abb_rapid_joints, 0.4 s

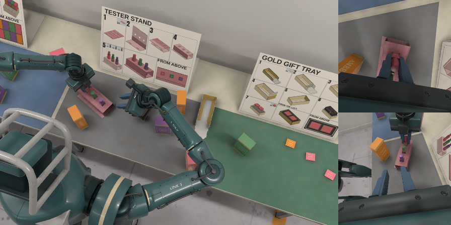R joints 74 50 -72 110 -66 61 -42, 416 -59 204, -7 75 -66, 100 8 -2, 28. L joints 96 35 -111 98 93 -72 -49, 466 149 70, -1 0 -100, 94 -35 -1, 17. Torso joints 376. Base. Camera 10 -414 1445, 33 13 -94, 36 -93 0
T_ROB_R: MoveAbsJ [74.3,50.3,-72.3,110.4,-66.1,60.5,-42.2], vmax, fine, tool0;
T_ROB_R: g_MoveTo 28.4;
T_ROB_L: MoveAbsJ [95.6,35.0,-110.8,97.7,93.1,-72.1,-49.2], vmax, fine, tool0;
T_ROB_L: g_MoveTo 16.7;
Set_torso [376.4];
Set_base [0.0,0.0,0.0];

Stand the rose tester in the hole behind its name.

T_ROB_R: MoveAbsJ [74.5,50.3,-72.2,110.4,-65.9,60.7,-42.0], vmax, fine, tool0;
T_ROB_L: MoveAbsJ [95.8,34.4,-112.4,97.3,93.2,-70.6,-49.1], vmax, fine, tool0;
T_ROB_L: g_MoveTo 0.5;
Set_torso [374.4];
Set_base [0.0,-0.2,0.0];
